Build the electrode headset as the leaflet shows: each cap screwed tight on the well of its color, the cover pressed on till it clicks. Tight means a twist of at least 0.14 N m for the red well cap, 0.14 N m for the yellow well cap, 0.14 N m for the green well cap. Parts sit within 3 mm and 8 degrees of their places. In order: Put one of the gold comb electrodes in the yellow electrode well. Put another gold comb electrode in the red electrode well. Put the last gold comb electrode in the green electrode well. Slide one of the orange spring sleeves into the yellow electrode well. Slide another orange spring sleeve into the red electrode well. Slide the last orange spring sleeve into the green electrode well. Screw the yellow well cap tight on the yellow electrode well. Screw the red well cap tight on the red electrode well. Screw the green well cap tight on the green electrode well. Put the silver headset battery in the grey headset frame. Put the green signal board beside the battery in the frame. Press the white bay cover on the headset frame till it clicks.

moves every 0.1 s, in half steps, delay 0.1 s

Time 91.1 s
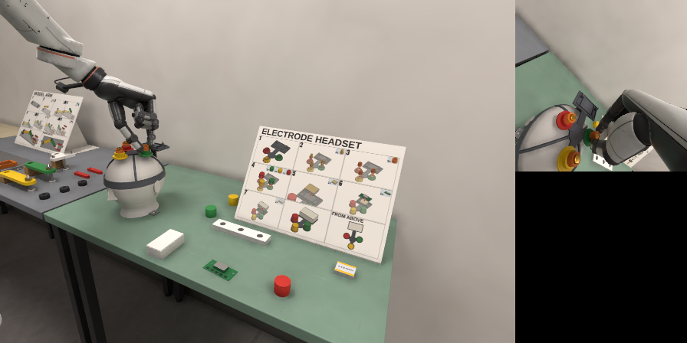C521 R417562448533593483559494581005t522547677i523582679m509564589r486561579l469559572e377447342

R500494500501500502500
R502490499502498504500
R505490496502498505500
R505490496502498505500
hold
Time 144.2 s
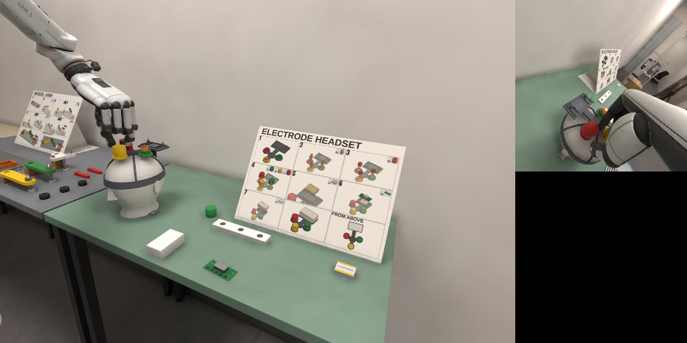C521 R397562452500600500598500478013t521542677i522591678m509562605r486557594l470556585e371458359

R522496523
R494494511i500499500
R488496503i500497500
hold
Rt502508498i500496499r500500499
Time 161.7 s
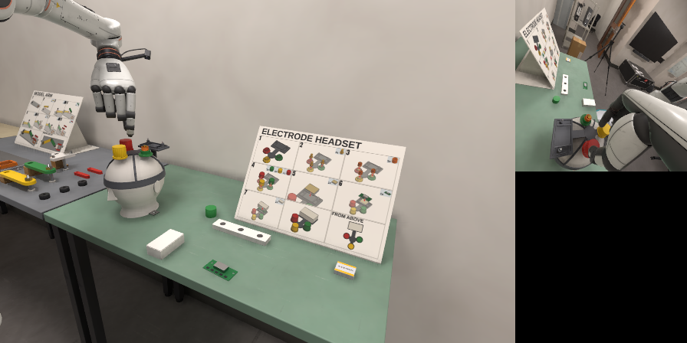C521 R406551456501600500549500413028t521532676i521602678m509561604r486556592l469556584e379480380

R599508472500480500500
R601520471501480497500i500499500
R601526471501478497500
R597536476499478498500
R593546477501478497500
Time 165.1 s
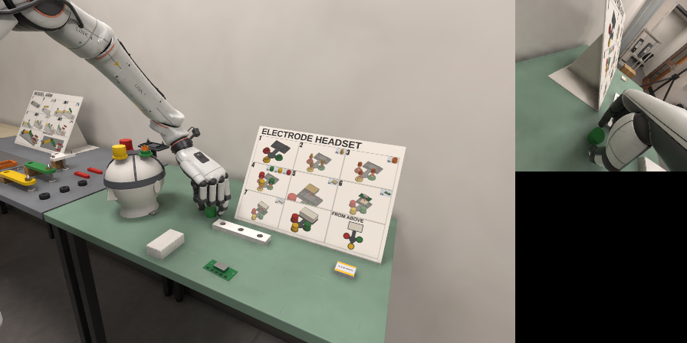C521 R464610442501600500589499454025t522535676i522600678m509562605r486557593l470555584e403483376

Rt500503500i500495500
Rt500503500i500495500
R501498497t500503500i500495500
Rt500504500i500495500
Ri500494500
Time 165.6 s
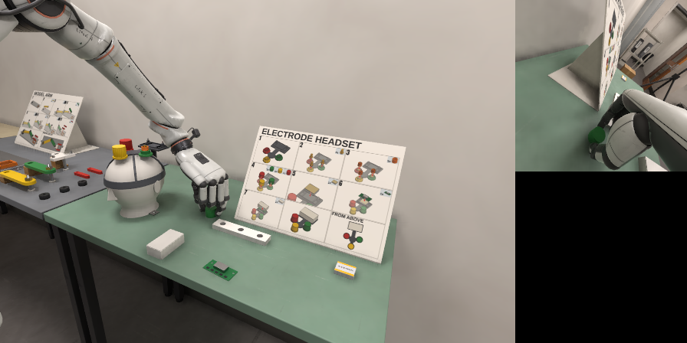C521 R465610442501600500589499454017t522539677i522593678m509562605r486557593l470555584e403483377

Rt500502499i500496499
Rt500508498i501491497m500500497r500500498l500501498
R499496498t501514496i502486495m500500495r500500496l501500496
R497476499t501517496i502485496r500500496l501501496
R496452500500502500500m500500495r500500496l501501496
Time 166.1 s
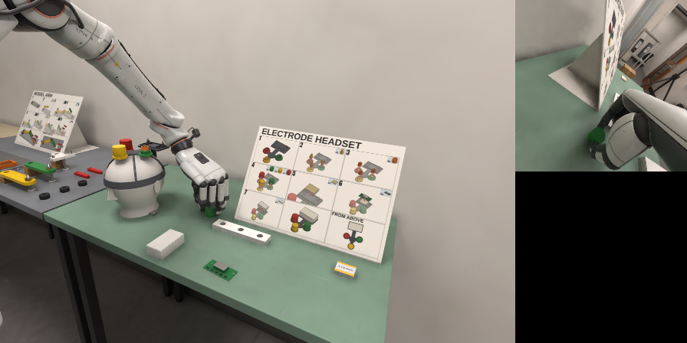C521 R464610442501600500589499454015t522540676i522590678m509562602r486557590l470556582e403483377

R487426501500508500500m500500496r500500496l501501496
R477410504501514502500m500500496r500500496
R467404504501518502500m500500496r499501496l500500497
R460408503500520500500m500500496r499501496l500500497
R451414503498520501500m500500496r499501496l500501497
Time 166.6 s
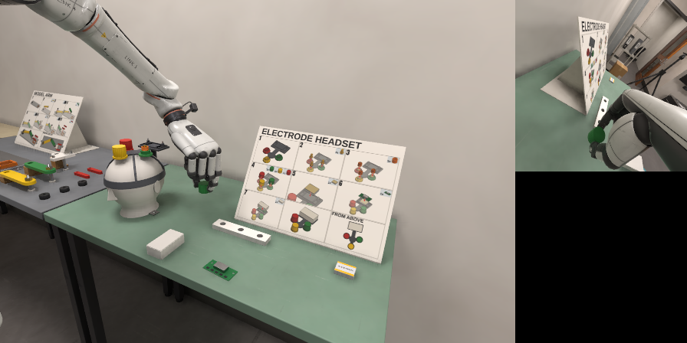C521 R458588443500600501583500444014t522541676i522591678m509562595r486557584l470557576e399474372

R443418500498520501500m500500496r500501497l500501497
R436422500499520503500
R431422503499522503500m500501497r500502498l500501498
R426426505499522503500
R423430504498520501500
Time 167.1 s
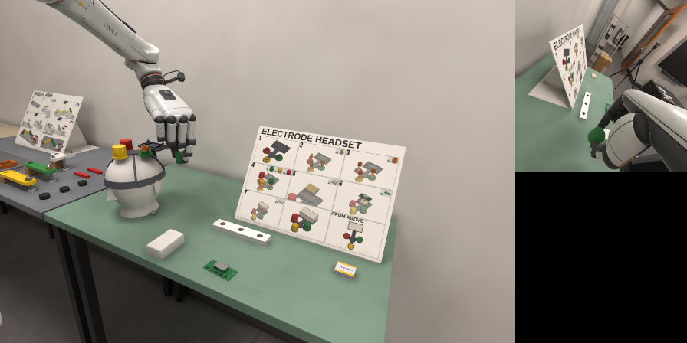C521 R441566444501600502571501429015t522541676i522591678m509563590r486559580l469558573e392468368

R419434506498520501500m500501500r499502499l500501500
R417444507499520503500
R420464508499516503500
R427486509499514503500
R456514505499510503500
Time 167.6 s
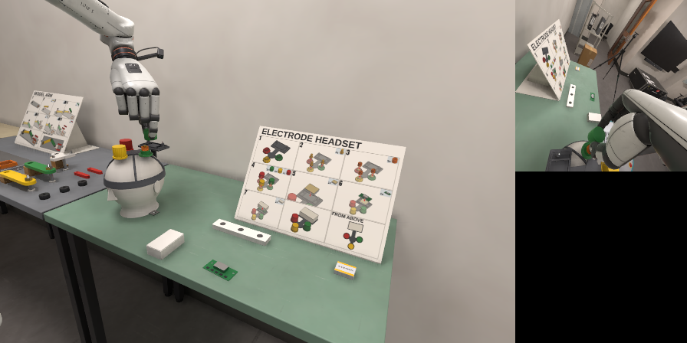C521 R419551447501600502557501418015t522541676i522591678m509564589r485561579l469560572e384467369

R485532500
R500526496
hold
hold
hold
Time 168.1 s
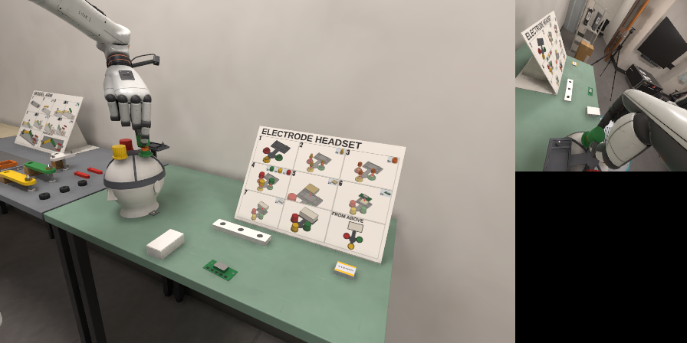C521 R415556447500600501555501416015t522541676i522591678m509564589r485561579l469560572e383469371

hold
hold
hold
R503498497
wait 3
R501500497
R501504497497500499500
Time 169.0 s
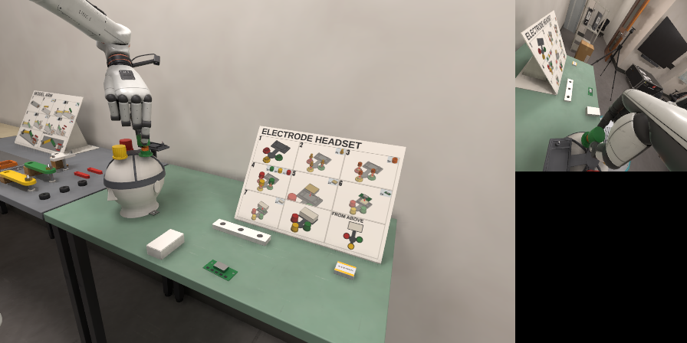C521 R416556447500600501555501416015t522541676i522591678m509564589r485561579l469560572e383469371

R501508497497500497500
R498508496501502493500
R495506494506500489500
R494506492509500487500
R495506494508500490500
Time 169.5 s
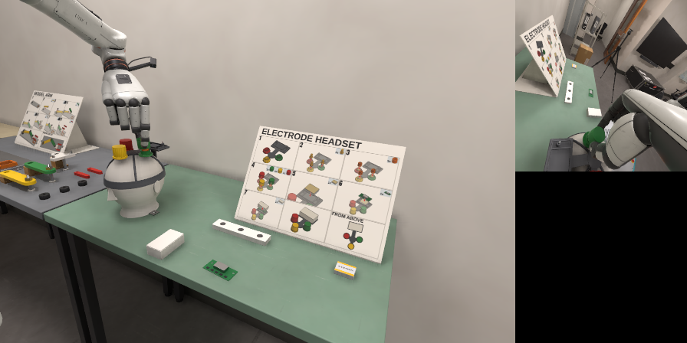C521 R415559447506600503555499416015t522541676i522591678m509564589r485561579l469560572e381469371

R498506495504500494500
R500506496
R504504498
hold
R506498499499500503500
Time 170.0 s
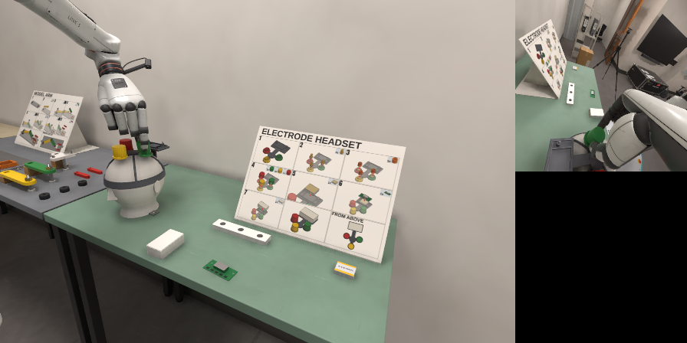C521 R415561447510599505554499416015t522541676i522591678m509564589r485561579l469560572e380467370

R506498499496500506500
R507498501495500509500
R506500499494500511500
R504500498496500511500
R502502499496500506500
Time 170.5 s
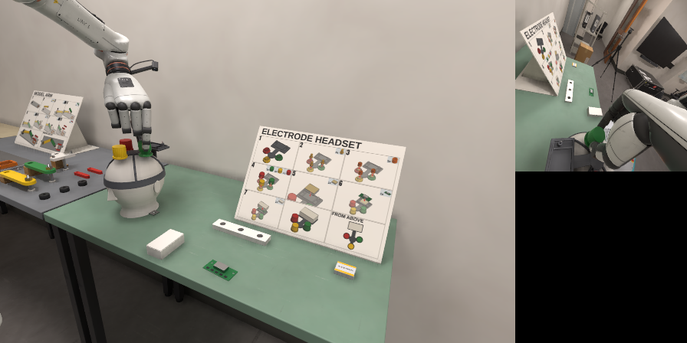C521 R416561447503600501554499416014t521541676i522590678m509564589r485561579l469560572e382470372

R501502497t502516496i502485496
hold
hold
R501500497501514502500
R501500497501530502500
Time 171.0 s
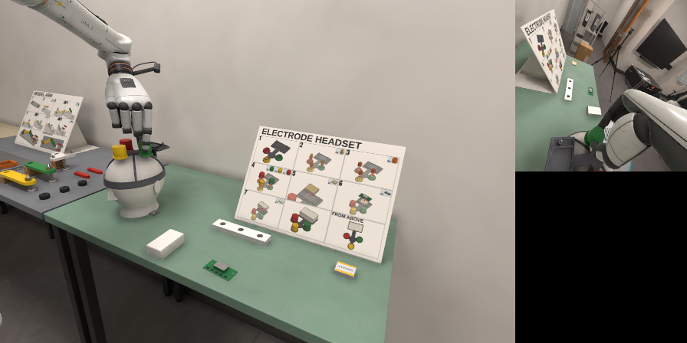C521 R416561447501600499553499415014t521541676i522589678m509564589r485561579l469560572e383471373

R504500498500536500500
R504500498500538500500
R503500497501538502500
R503500497501534502500t503513497i502489497
R503500497501524502500t501504499i500496499
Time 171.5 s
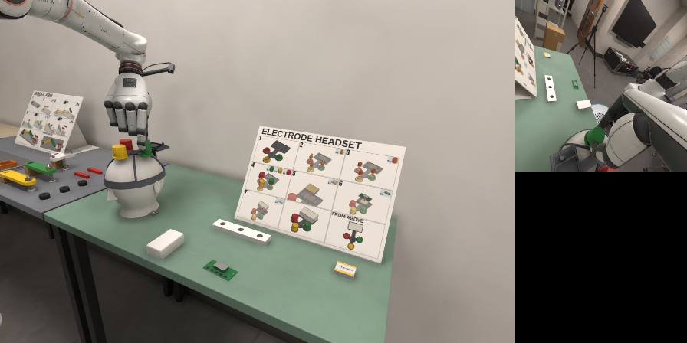C521 R416561447501600499525499403014t520541676i522589678m509564589r485561579l469560572e387479378

R503500497500514500500t500499500i500501500
R505498498501506502500i500502500
R507496501t501501500i500501500
R505496511t501500500
R497498521502500499500t502503500m499498516r500496514l502496512
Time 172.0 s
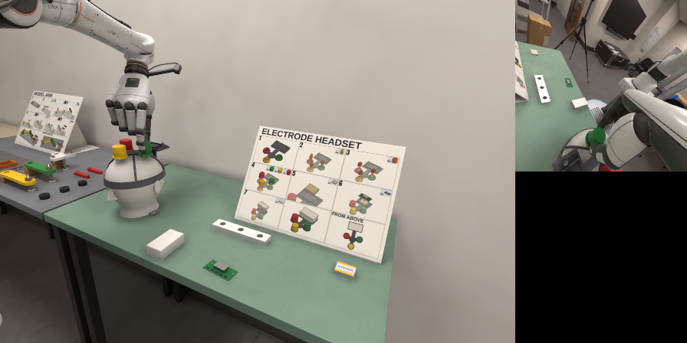C521 R416561448500600499513499401018t520539677i521593678m509564589r485561579l469560572e389482380

R474500521t501506499i501492498m499498514r500496513l502496511
R456500514t501510498i502484497m500499507r500499506l501498506
R463500497t501513497i503476495m500500496r500501496l500501497
R495498478t501512497i503478495r500500496l501501496
R528494465t500493502i500502501m500499505r500498504l500500503
